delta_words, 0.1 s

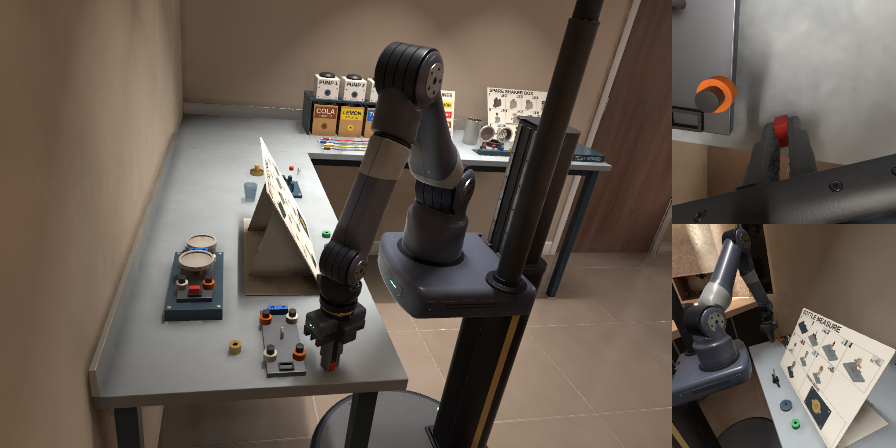R 59 655 759, 0 100 0, 79 0 61, 11. Base. Camera 676, 5 43 90, 99 -11 0

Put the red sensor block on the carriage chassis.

R up 16 tipaway 0 close 11 B500500500
